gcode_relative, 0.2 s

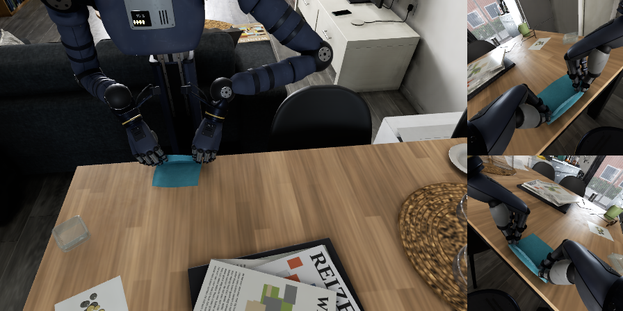R 313 -22 36, -11 26 -96, 95 30 -3, 0, tips 15 41 126, 21 51 126, 4 49 126, -12 47 122, -28 49 109. L 319 85 36, -12 -26 -96, -95 29 4, 0, tips 11 -43 125, 20 -50 125, 4 -50 126, -13 -47 121, -27 -49 110. Camera 984 172 722, -69 3 -72, 7 100 -3

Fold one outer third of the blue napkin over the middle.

T1 G91 G1 X8.1 Y-1.6 Z-3.8 A0.0 B7.1 C0.2 S0.0
T2 G91 G1 X8.9 Y-1.1 Z-3.2 A-0.1 B7.0 C0.0 S0.0
